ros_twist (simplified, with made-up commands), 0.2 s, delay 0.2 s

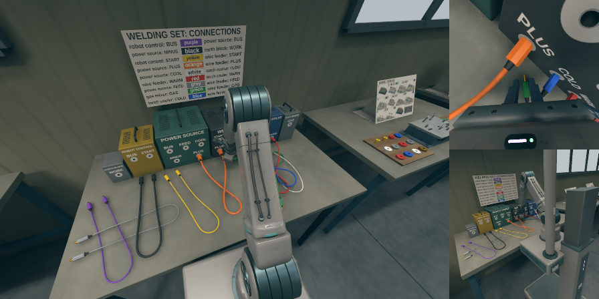R 616 -100 20, 36 -17 -92, 70 -60 39, 21. Base. Camera 4 126 680, 71 -21 -67, -29 -96 0

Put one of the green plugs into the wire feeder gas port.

twist: {linear: {x: -0.007, y: -0.002, z: 0.005}, angular: {x: 0.07, y: 0.02, z: 0.02}}
gripper: {position: 0.021}
cmd_vel: {linear: {x: 0.000, y: 0.000}, angular: {z: 0.00}}
